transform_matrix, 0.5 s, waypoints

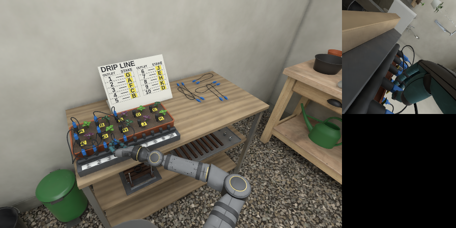R 588 109 923, 98 16 -10, -15 98 13, 6, tips 6 30 104, 17 48 105, 2 51 106. Base. Camera -22 106 1544, 71 -32 -63, -40 -91 0
matrix: -0.114 -0.152 0.982 0.588 0.109 0.980 0.164 0.109 -0.987 0.126 -0.095 0.923; gripper: 0.006; thumb: 0.006 0.030 0.104; index: 0.017 0.048 0.105; middle: 0.002 0.051 0.106
base: 0.000 0.000 0.000

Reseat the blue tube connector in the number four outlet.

matrix: -0.123 -0.152 0.981 0.588 0.107 0.980 0.166 0.108 -0.987 0.125 -0.104 0.918; gripper: 0.000; thumb: 0.017 0.059 0.090; index: 0.016 0.028 0.095; middle: 0.004 0.037 0.099
